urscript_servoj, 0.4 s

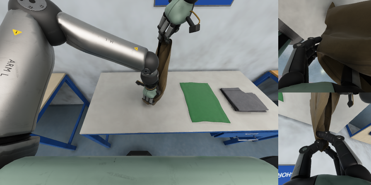R joints 142 32 -108 98 -73 30 40, 569 -111 1405, 36 22 -91, -52 85 0, 0, tips 0 -2 142, 23 -13 140, 0 11 150, -23 -12 140. L joints 115 3 -114 107 -55 4 -24, 473 -83 1088, 19 -16 -97, 76 -60 25, 26, tips 0 27 145, 23 -16 147, 0 -17 147, -23 -17 147. Torso joints 859. Base. Head 0 52. Camera 131 -1 1578, 61 0 -79, 0 -100 0
servoj([2.4821, 0.5580, -1.8802, 1.7099, -1.2669, 0.5258, 0.6957]) # right
rq_move(255) # right
set_thumb([0.000, -0.002, 0.142]) # right
set_index([0.023, -0.013, 0.140]) # right
set_middle([0.000, 0.011, 0.150]) # right
set_ring([-0.023, -0.012, 0.140]) # right
servoj([2.0006, 0.0540, -1.9879, 1.8710, -0.9590, 0.0684, -0.4181]) # left
rq_move(203) # left
set_thumb([0.000, 0.027, 0.145]) # left
set_index([0.023, -0.016, 0.147]) # left
set_middle([0.000, -0.017, 0.147]) # left
set_ring([-0.023, -0.017, 0.147]) # left
set_torso([0.859])
set_base([0.000, 0.000, 0.0000])
set_head([0.0004, 0.9062])

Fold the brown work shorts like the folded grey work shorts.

servoj([2.4837, 0.5580, -1.8799, 1.7104, -1.2679, 0.5258, 0.6954]) # right
set_thumb([0.000, 0.018, 0.128]) # right
set_index([0.023, -0.014, 0.139]) # right
set_middle([0.000, -0.015, 0.137]) # right
set_ring([-0.023, -0.014, 0.139]) # right
rq_move(237) # left
set_thumb([0.000, 0.018, 0.145]) # left
set_index([0.023, -0.007, 0.147]) # left
set_middle([0.000, -0.008, 0.147]) # left
set_ring([-0.023, -0.009, 0.147]) # left
set_base([0.000, 0.000, 0.0001])
set_head([0.0016, 0.9047])
